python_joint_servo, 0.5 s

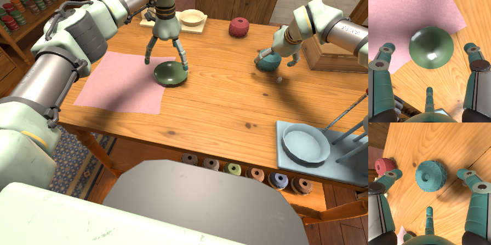R joints 89 21 -97 59 -128 63 25, 771 -171 895, 58 3 -81, -81 -6 -58, 122, tips 0 -68 147, 60 34 147, -60 35 147. L joints 85 20 -76 50 -142 118 -11, 654 208 896, 0 0 -100, 100 0 0, 142, tips 0 82 147, 71 -41 147, -71 -41 147. Torso joints 311. Camera 97 17 1334, 54 13 -83, 23 -97 0
right.servo_j([1.549, 0.374, -1.700, 1.027, -2.233, 1.108, 0.437])
right.gripper.move(0.122)
right.move_thumb(0.000, -0.068, 0.147)
right.move_index(0.060, 0.034, 0.147)
right.move_middle(-0.060, 0.035, 0.147)
left.servo_j([1.481, 0.354, -1.322, 0.878, -2.474, 2.067, -0.200])
left.gripper.move(0.142)
left.move_thumb(0.000, 0.082, 0.147)
left.move_index(0.071, -0.041, 0.147)
left.move_middle(-0.071, -0.041, 0.147)
torso.move(0.311)

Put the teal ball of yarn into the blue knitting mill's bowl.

right.servo_j([1.437, 0.203, -1.636, 0.615, -2.107, 0.985, 0.201])
right.gripper.move(0.110)
right.move_thumb(0.000, -0.064, 0.147)
right.move_index(0.053, 0.030, 0.147)
right.move_middle(-0.054, 0.031, 0.147)
left.servo_j([1.480, 0.356, -1.322, 0.882, -2.474, 2.068, -0.197])
